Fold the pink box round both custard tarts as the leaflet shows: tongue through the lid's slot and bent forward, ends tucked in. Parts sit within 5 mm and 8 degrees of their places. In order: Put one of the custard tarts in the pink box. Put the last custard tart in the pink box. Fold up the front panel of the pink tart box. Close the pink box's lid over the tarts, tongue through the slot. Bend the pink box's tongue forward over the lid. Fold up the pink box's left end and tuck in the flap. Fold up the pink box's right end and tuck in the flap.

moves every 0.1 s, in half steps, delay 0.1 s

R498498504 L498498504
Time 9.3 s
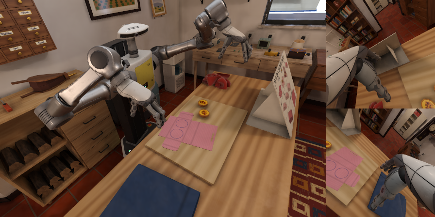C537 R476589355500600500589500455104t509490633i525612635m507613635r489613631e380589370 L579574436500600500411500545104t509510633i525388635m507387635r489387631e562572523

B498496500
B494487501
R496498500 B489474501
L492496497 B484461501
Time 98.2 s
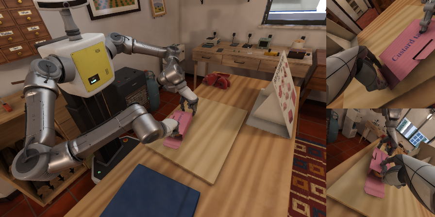C537 R494634368510598514557483580000t527585602i532619631m505544570r489541563e393598320 L522639417498600502422497562028t513481634i516420635m506454580r489456571e507591521

Ri499492503 L496504504487470485500
L498502504491472487500t500497500
L499496508493484488500
L501490512493496486500
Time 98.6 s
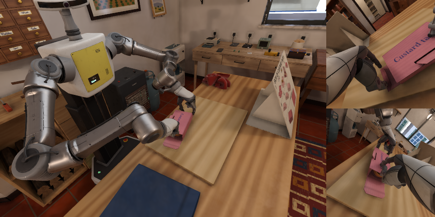C537 R494634368510598514557483580000t527585602i531619631m505544570r489541563e393599320 L522639418510599494412512547028t513480634i516419635m506453580r489456572e504598521

L503488516491500481500
L501488518489500479500e494508524
L499488518489500479500
L501490514491500483500
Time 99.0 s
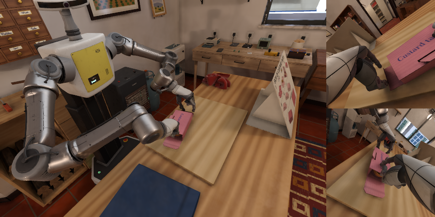C537 R494634368510598514557483580000t527585602i531619631m505544570r489541563e393599319 L523637420520597490413523544025t514478634i516419635m506453580r489456572e503600525

Lt500501500
hold
hold
hold
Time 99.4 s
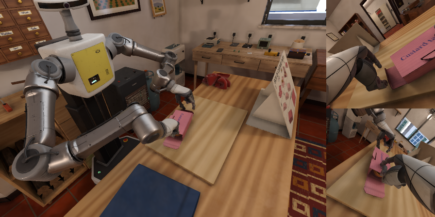C537 R494634368510598514557483580000t527585602i531619631m505544570r489541563e393599319 L523635422529594485416533543026t514478634i516419635m506453580r489456572e502601528

L498498502
Ri498491503
L496502506497498492500
L491506511491496483500
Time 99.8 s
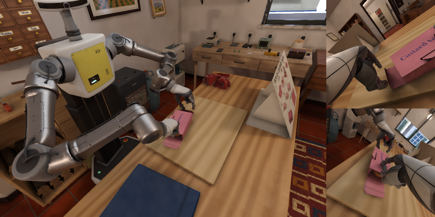C537 R494634368510598514557483580000t527585602i531619631m505544570r489541563e393599319 L523635422529594485416533543026t514479634i516419635m506453580r489456572e502601528

L487510515489494479500
Ri499490504 L487512515489494481500
L490510503493492486500
Ri500490503 L491506491497490492500
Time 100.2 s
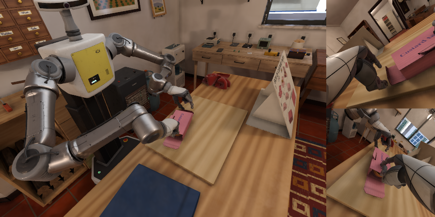C537 R494634368510598514557483580000t527585602i530619631m505544570r489541563e393599319 L521636424541589480419546537026t514479634i516419635m506453580r489456572e498607530

Ri500491503 L493498488500496500500
L495490492504504506500e510484493
Ri500491503 L496484494503512508500
L497484492503518508500
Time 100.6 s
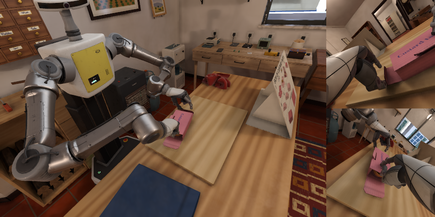C537 R495634368510598514557483580000t527585602i531619631m505544570r489541563e393599319 L520636422544588481419548534026t514479634i516419635m506453580r489456572e498609527

L499486490507520514500
L501488488511520519500
L499488486513518521500
L497492486513516521500
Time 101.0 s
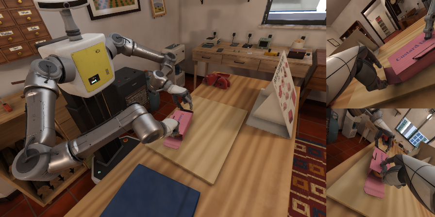C537 R495634368510598514557483580000t527585602i531619631m505544570r489541563e393599319 L520634420532593481421537548026t514479634i516419635m506453580r489456572e501602529

L497492486511510517500
L497494486507504512500e513474481
L497496492
hold
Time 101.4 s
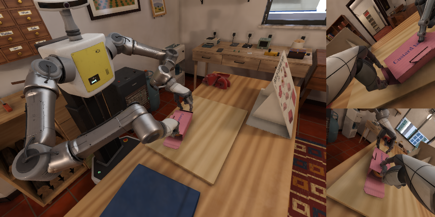C537 R495634368510598514557483580000t527585602i531619631m505544570r489541563e393599319 L519633417519597486421524557026t514479634i516419635m506453580r489456572e505596526

L498500500500500500500
Ri500491502 Li500501500
hold
hold
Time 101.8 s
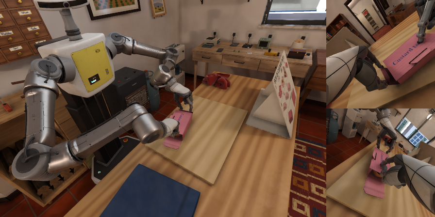C537 R495634368510598514557483580000t527585602i531619631m505544570r489541563e393599320 L519632417518597487421523557026t514479634i516419635m506453580r489456572e505595526

Ri499490503 L498502494500494500500t500501500i500501500
L497502488500488500500i500502500
L495502486496486496500
L493500488493486490500
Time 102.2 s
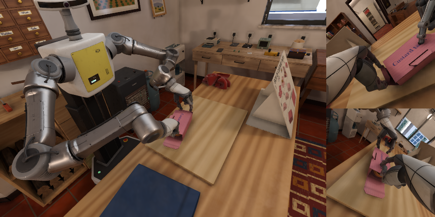C537 R494634368510599514557483580000t527585602i531618630m505544570r489541563e393599320 L519632416519597487419523554027t514480634i516419635m506453580r489456572e505596523

Ri499490504 L491496491489492483500t500499501
L487492491487498479500
L487492489489502481500t500498500i500499500
L487496485
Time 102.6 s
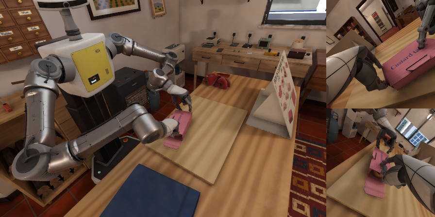C537 R494634368510598514557483580000t527585602i532618631m505544570r489541563e393599320 L517631413529594482419534548027t513480635i516420635m506453580r489456572e503600521

L491498487498500496500e501502484
L495496492t501498500e505498488
L505486512500502502500e507484514
Ri498491503 L514472531502506506500e509468541
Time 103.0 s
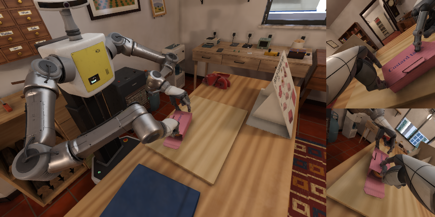C537 R495634368510598514557483580000t527585602i532618631m505544570r489541563e393599319 L516631411534592480421539548027t514480634i517419635m506453580r489456572e503601519

L521460545e509458553
L519458545502502502500t500501500
L512470531
hold
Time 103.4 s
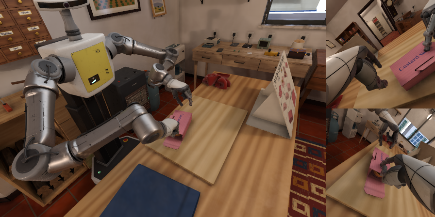C537 R494634368510598514557483580000t527585602i531618631m505544570r489541563e393599319 L519624419531593480422537551026t514478634i517419635m506453580r489456572e505594528

Ri499491503
hold
hold
hold
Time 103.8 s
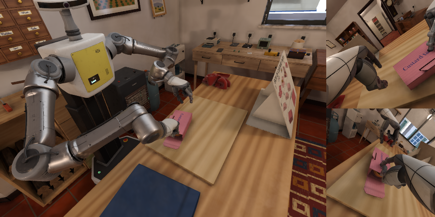C537 R494634368510598514557482580000t527585602i531619631m505544570r489541563e393599319 L520622420530593480422536551026t514479634i517419635m506453580r489456572e505593529

R498506502 L500496498506512504500
R498500502 L498494496513524509500
R498494502 L495492492517530511500
R496488500i499493502 L489492485517532511500
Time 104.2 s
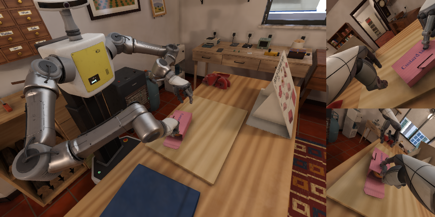C537 R495633369509599514557483580000t527585602i531617632m505544570r489541563e393598319 L519622420525595483426530561026t514479634i517419635m506453580r489456572e506590531

R492478493 L487494481515532511500
R491468487 L487494479515530511500e515450487
R489466481i500504499 L485496479515530513500
R489470479i501507498 L487496481515530511500
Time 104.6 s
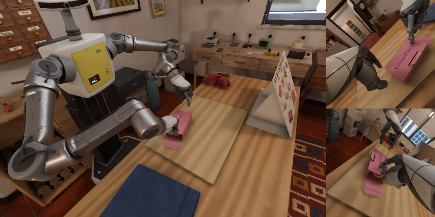C537 R494630367509599512557485581000t527585602i530610634m505544570r489541563e393596318 L517622416516598490438518577026t514479634i517419635m506453580r489456572e509580529

R491482485i501507498 L493498490510520507500
hold
R498498502 L498498502500500502500
hold
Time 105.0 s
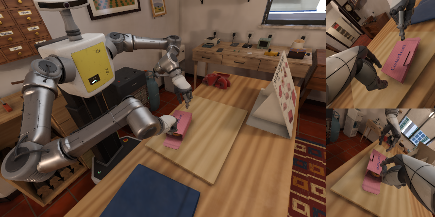C537 R492626364508599512557486581000t527585602i531618632m505544570r489541563e392593317 L515621413509599495449509586026t514479634i517419635m506453580r489456572e510574527

hold
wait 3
R498500502
hold
hold
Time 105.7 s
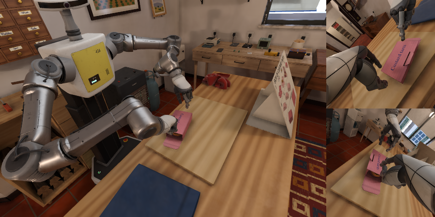C537 R492626364508599512557486581000t527585602i531618632m505544570r489541563e392593317 L515621413509600495449509586026t514479634i517419635m506453580r489456572e510574527

hold
Rt499498502i499500500
Rt496485515i495499501m501500501r500500501
Rt490454532i491497502m501501504r500501503
Rt485426530i490495503m501503507r500501505
Rt487430515i491495502m501502507r500502506
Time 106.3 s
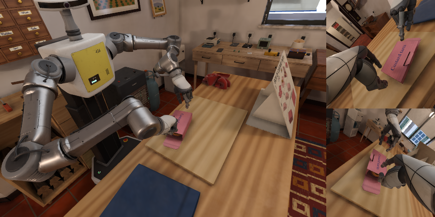C537 R492626364508599512557486581000t523568620i526617632m506544572r489541564e392593317 L515621413509599495449509586026t514479634i517419635m506453580r489456572e510574527

Rt492450499m500502506
Rt496475495r500502503
Rt498488497
hold
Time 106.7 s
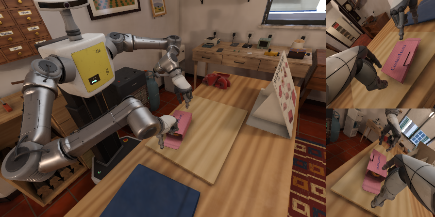C537 R492626364508599512557486581071t509492633i517612634m506547580r489543571e392593317 L515621413509599495449509586026t514479634i517419635m506453580r489456572e510574527

hold
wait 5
R496498496500496500500t501505501i500494501 L496502496506512504500
R495500492502494500500t501509501i499490501 L495504490512522507500
R495500486502494498500t502511501i500489501 L489506481515528509500
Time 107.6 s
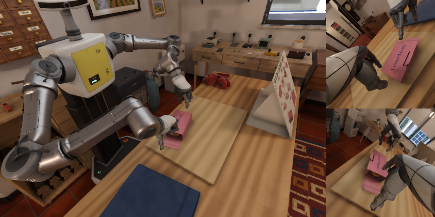C537 R492626364508599512557486581072t509491633i517610635m506547580r489544571e392593317 L515622413508600496451507587026t514479634i517419635m506453580r489456572e511573526

R493502486500494498500t502510500i500490500 L487508477515528509500
R495508486500494500500t502510499i500490497 L487510477513528511500
R499514492500494500500t502510496i500490494 L489512483513526511500
R502518500500494500500t502510492i500490491 L493512490511522509500
